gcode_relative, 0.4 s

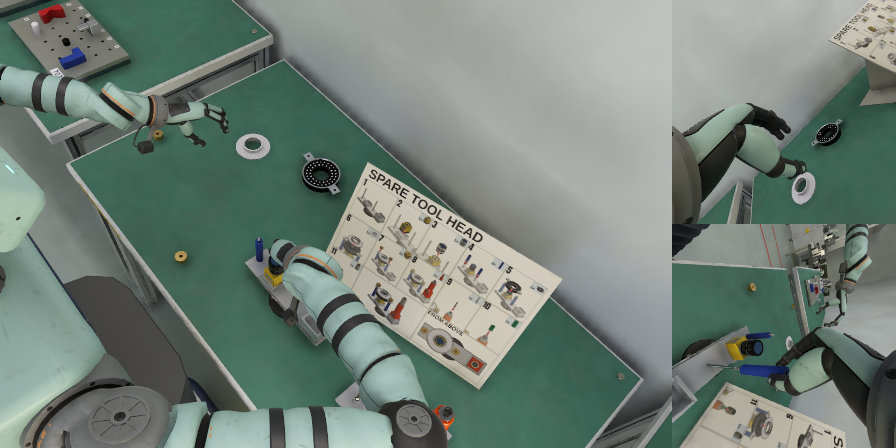R 428 -64 197, 46 4 -89, -10 99 0, 5, tips 13 26 104, 13 50 105, 6 38 53. L 478 278 212, 39 -21 -89, -88 19 -43, 43, tips 12 -11 105, 20 -67 105, 5 -67 105. Base. Camera 92 -428 1080, 42 36 -83, 75 -66 10

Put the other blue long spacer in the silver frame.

T1 G91 G1 X0.4 Y1.2 Z-9.8 A0.0 B0.0 C0.0 S0.0
